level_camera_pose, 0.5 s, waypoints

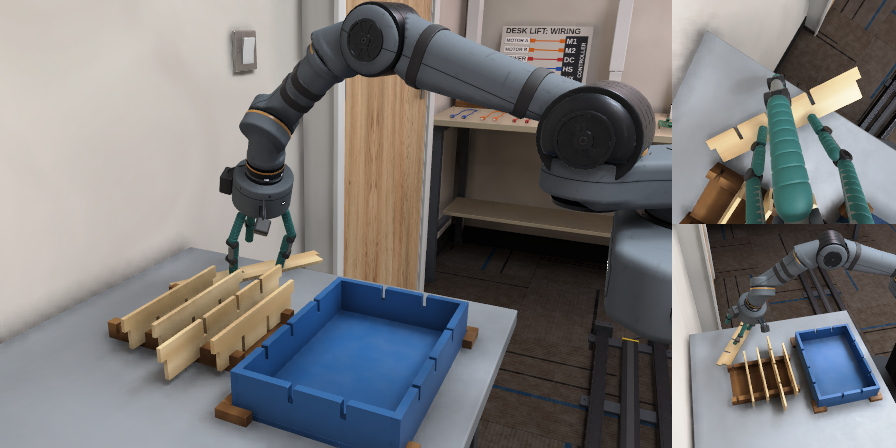R -150 419 1039, -16 90 39, 66 -20 72, 90. Base. Camera 447, 0 32 95, 100 0 0
R463605510484590539566480572090 B500500500

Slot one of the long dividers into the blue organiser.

R469606507485591540566479572089
